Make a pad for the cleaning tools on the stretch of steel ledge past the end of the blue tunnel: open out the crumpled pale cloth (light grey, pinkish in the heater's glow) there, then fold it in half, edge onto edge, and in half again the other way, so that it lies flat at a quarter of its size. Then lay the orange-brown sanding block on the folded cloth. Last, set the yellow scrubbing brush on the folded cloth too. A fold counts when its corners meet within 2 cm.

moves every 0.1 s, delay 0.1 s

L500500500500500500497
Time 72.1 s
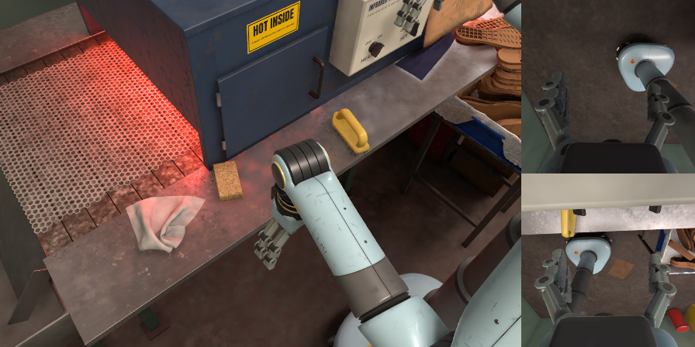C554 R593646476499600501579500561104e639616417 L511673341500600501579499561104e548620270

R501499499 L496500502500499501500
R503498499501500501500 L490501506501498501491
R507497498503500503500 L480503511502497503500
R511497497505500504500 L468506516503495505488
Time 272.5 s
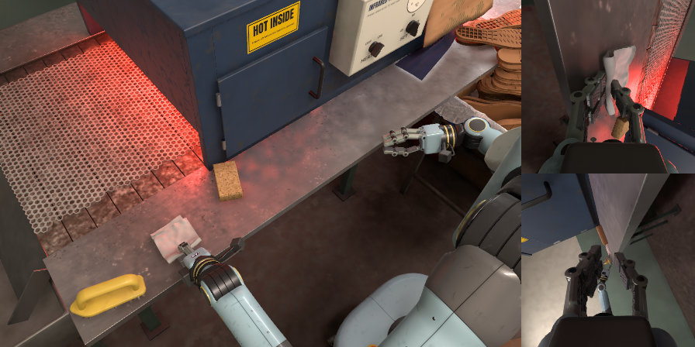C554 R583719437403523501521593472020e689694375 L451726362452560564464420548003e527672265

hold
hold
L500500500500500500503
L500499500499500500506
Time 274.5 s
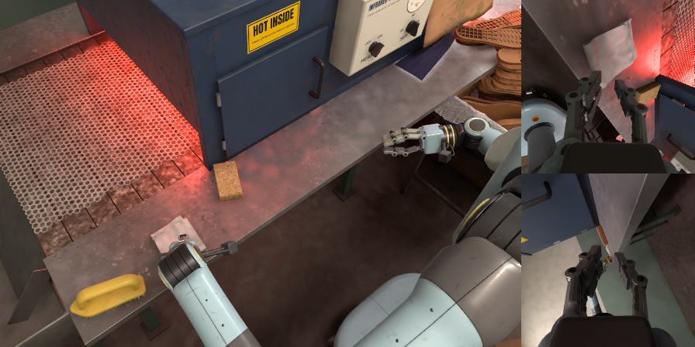C554 R583719437403523501521593472020e689694375 L455714357487583555485444581021e513656263

L499501503489515499500
L498501503489516500500
L498500503490516500500
L499500503490515500500
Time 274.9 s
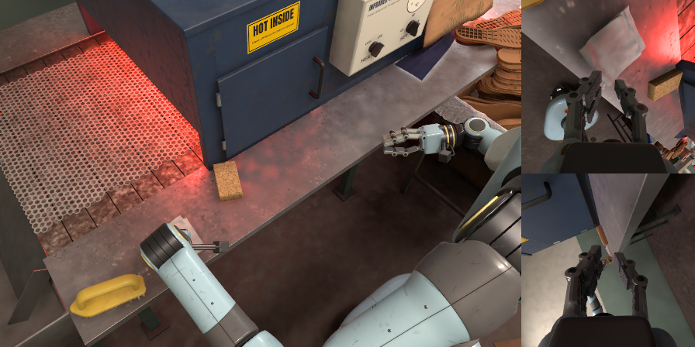C554 R583719437403523501521593472020e689694375 L454714358499590543506457590021e511663275

L499501503490514500500
L498501503490513500500
L499500502493510500500
L500499501495506500500
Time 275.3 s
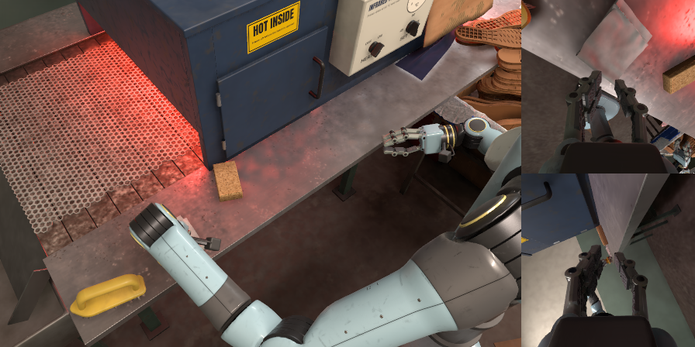C554 R583719437403523501521593472020e689694375 L453714360507595530525470592021e509667289

L500500500497503500500
hold
L500500500
hold
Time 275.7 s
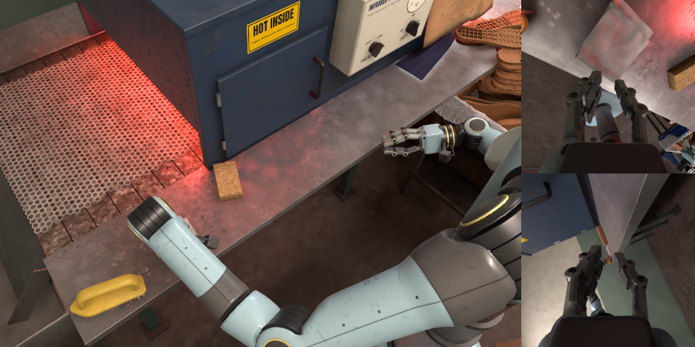C554 R583719437403523501521593472020e689694375 L453714360509596526529473592021e508667293

L500499500500500501505
L502499504500502502500
L505498508499505502516
L508497515497509504500
L511496521496512506517
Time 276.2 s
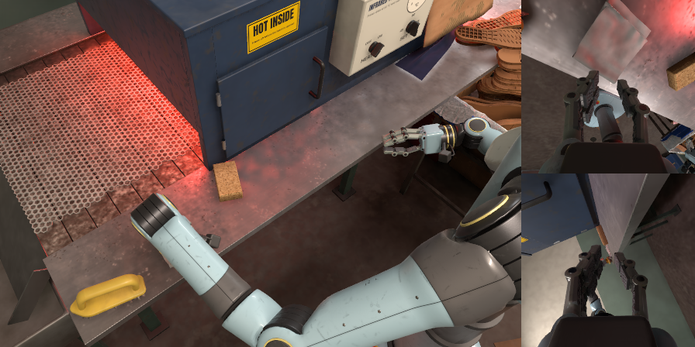C554 R583719437403523501521593472020e689694375 L454714361508596525533474591032e509668294

L513496525495514507500
L514495526495515508519
L514495526495515508500
L514495526495515507519
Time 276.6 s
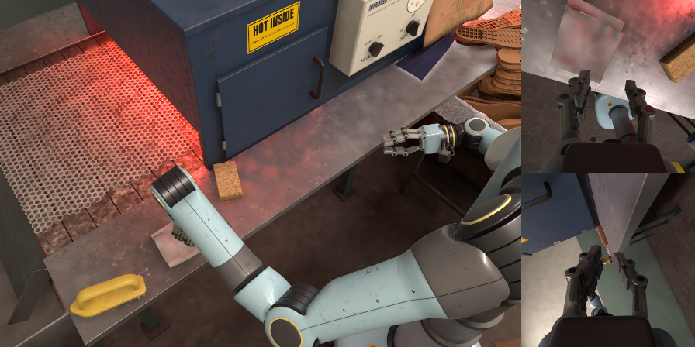C554 R583719437403523501521593472020e689694375 L459712371501598518553484584055e513673305

L514495526495515507500
L513495527495516507515
L513497527495516506500
L513499527495516504504
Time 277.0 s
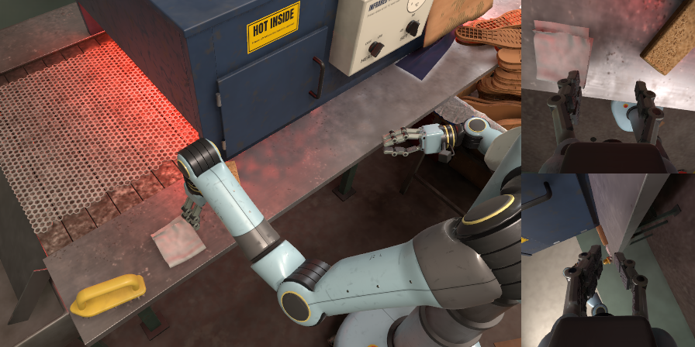C554 R583719437403523501521593472020e689694375 L465710383494599511572497570080e519678319

L512503527496516502500
L511507528496516499500
L511509528496516497500
L511509528496516497500
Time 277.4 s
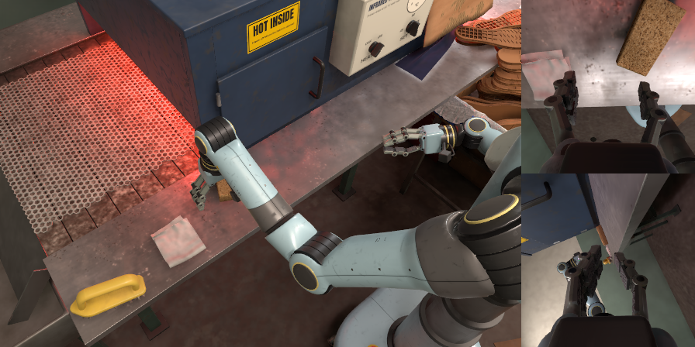C554 R583719437403523501521593472020e689694375 L470711395493600506586503550084e525678333

L510509527496516497500
L509508525497514497500
L506505518498510498500
L504502510499507499500
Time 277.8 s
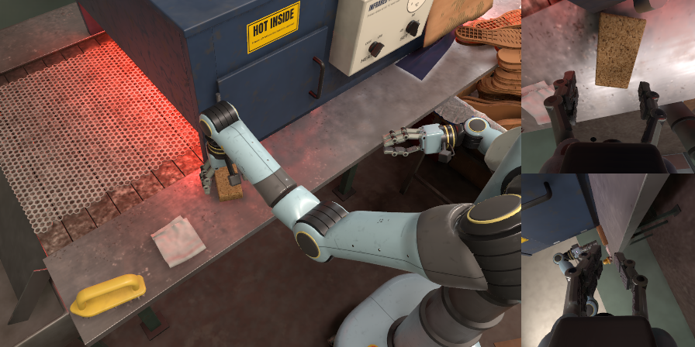C554 R583719437403523501521593472020e689694375 L475715407499600501596501528084e527672346

R500499500 L502501504
hold
hold
hold
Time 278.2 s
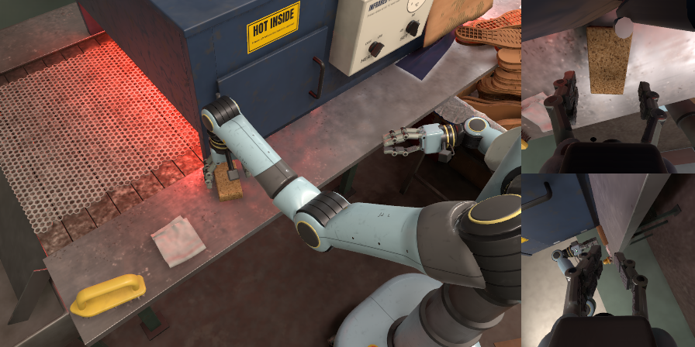C554 R583718437403523501521593472020e689694375 L476716409500600500598500522084e527671349

L500506499
L499512499
L499519499
L499521500500499500497
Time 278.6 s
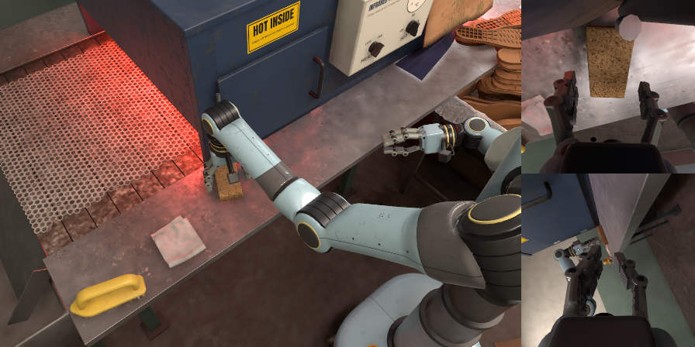C554 R583718437403523501521593472020e689694375 L475720409500600500597500522084e527671349

L500519500
L500512500500500501460
L500506500500501501460
L500502500500501500460
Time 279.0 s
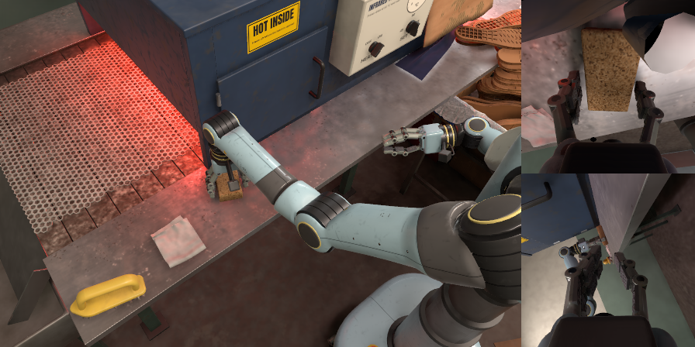C554 R583718437403523501521593472020e689694375 L475727409500600500597500523070e528671349

L500500500500500500460
L500500499500499500490
L501500499500499500490
L501500500500500500490
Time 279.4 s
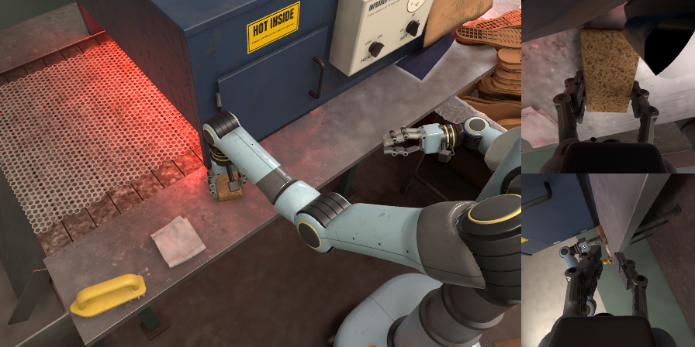C554 R583718437403523501521593472020e689694375 L475727409500600500597500523059e528671349

hold
L500500500
L500499498
L501497495
L502492489
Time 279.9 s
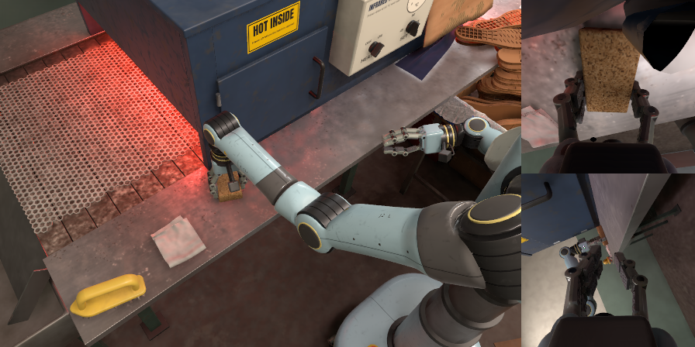C554 R583718437403523501521593472020e689694375 L475727409500600500597500523059e528671349

L502487485
L500480482
L499476482
L499479485
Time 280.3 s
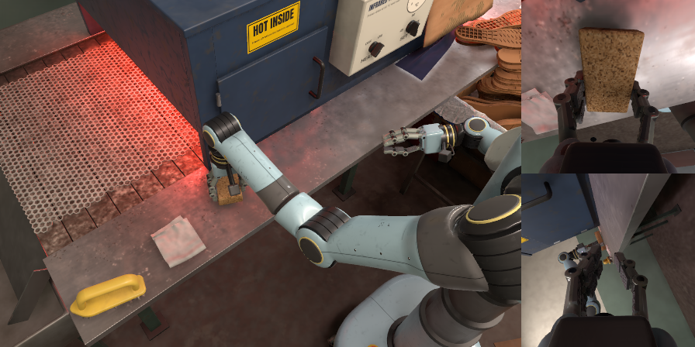C554 R583718437403523501521593472020e689694375 L476721402499600500597501523059e528675343

L499486491
L500493496
hold
hold
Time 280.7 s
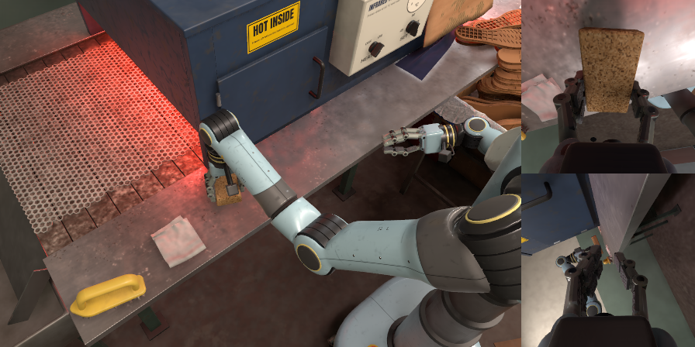C554 R583718437403523501521593472020e689694375 L475716399500600500597500523059e527676340

hold
L497499498500503500500
L493498495500506500500
L488497491501511500500
L484496488501515500500
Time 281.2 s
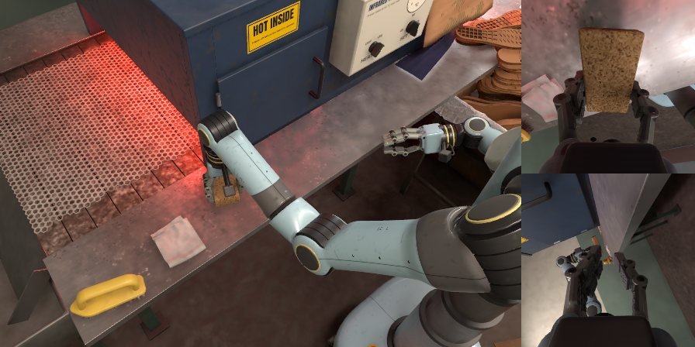C554 R583718437403523501521593472020e689694375 L474715398500600499598500519059e526676339

L482496486500517500500
L481496486500518500500
L481496486500518500500
L481496485500518500500
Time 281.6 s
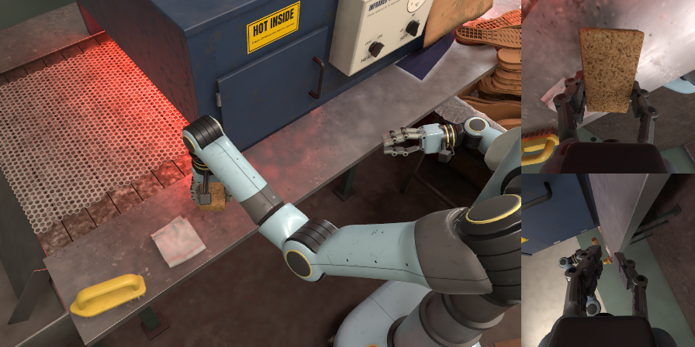C554 R583718437403523501521593472020e689694375 L466714392500600500600500494059e520673335

L481496485500518500500
L481497486500519500500
L480498485500519501500
L479501485500518501500
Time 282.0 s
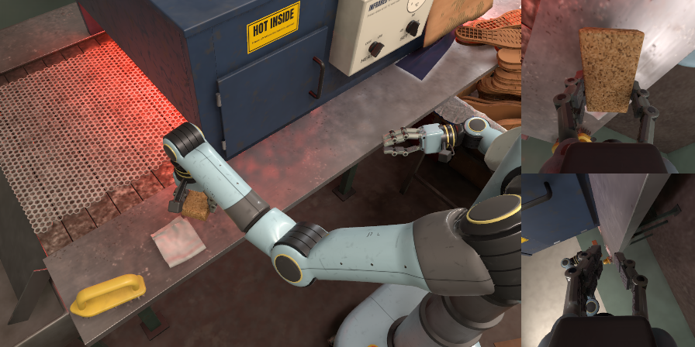C554 R583718437403523501521593472020e689694375 L458713386500600500594500466059e515670332

L478503484500518500500
L477504485500518500500
L477505485500518501500
L478506484500518501500
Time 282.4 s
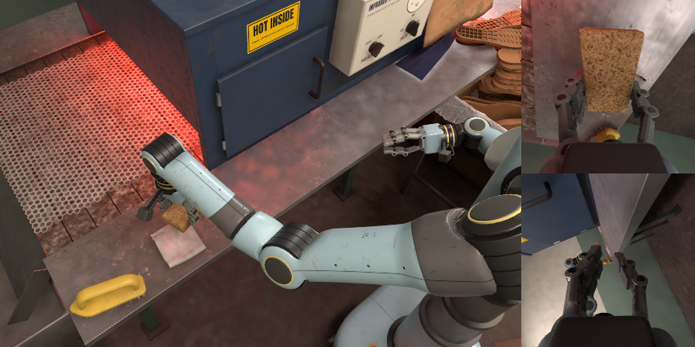C554 R583718437403523501521593472020e689694375 L448714380500600500581500441059e510666330

L479507485500516500500
L482511487500513500500
L487514491500509501500
L492517494
